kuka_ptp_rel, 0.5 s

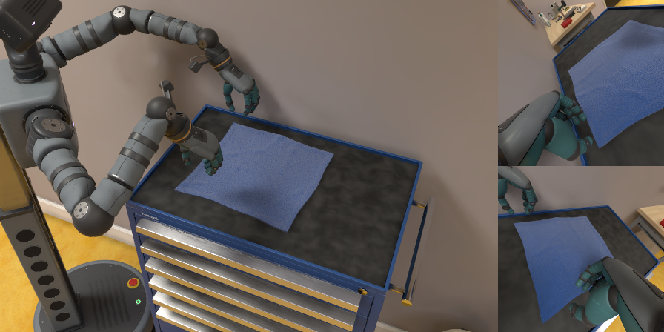R joints 65 80 -34 117 88 -94 49, 387 -291 120, -13 23 -96, 97 -17 -17, 29, tips 15 25 125, 21 68 126, 4 69 125, -12 70 122, -28 71 109. L joints 108 5 -113 54 121 -47 -6, 579 -63 69, 0 0 -100, -67 74 0, 29, tips 15 -25 125, 21 -68 126, 4 -69 125, -12 -70 122, -27 -71 109. Torso joints 724. Camera 166 -1200 964, 27 68 -68, 93 -36 0

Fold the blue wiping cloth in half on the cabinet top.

R: PTP_REL {A1 21.28, A2 -7.93, A3 -26.68, A4 4.82, A5 -1.02, A6 -2.92, A7 24.60}
R: GRIP(29.0)
L: PTP_REL {A1 0.35, A2 -0.12, A3 -0.29, A4 -0.05, A5 0.49, A6 -0.05, A7 -0.09}
L: GRIP(28.7)
SET_torso({t1 -1.7})
